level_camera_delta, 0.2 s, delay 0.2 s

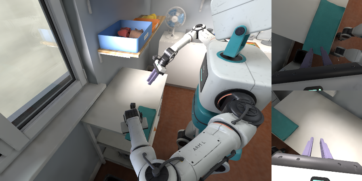R 89 640 825, -50 87 -7, -15 0 99, 28. L -14 706 420, 5 96 27, 98 -9 16, 31. Base. Camera 1545, -2 66 75, 100 2 0

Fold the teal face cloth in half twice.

R500500500 L494491481518479487509 B500500500
